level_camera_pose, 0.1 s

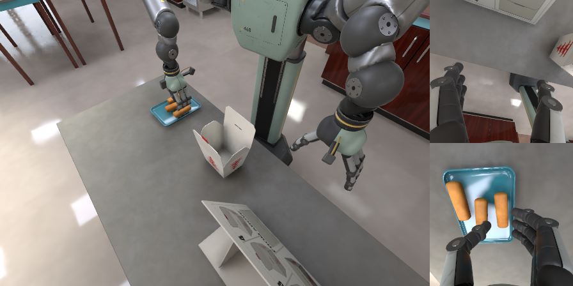R -180 618 712, 0 100 0, 65 0 -76, 36, tips 0 -28 145, 23 26 146, 0 26 146, -23 26 146. L 248 462 294, 0 100 0, -76 0 65, 126, tips 0 76 145, 23 -74 147, 0 -74 147, -23 -74 147. Base. Camera 1531, -3 79 62, 100 4 0
R455654428500600500565500424036t500500500i500500500m500500500r500500500 L562616323500600500424500565126t500500500i500500500m500500500r500500500 B500500500

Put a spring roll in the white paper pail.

R455655428500600500565500424036t500499500
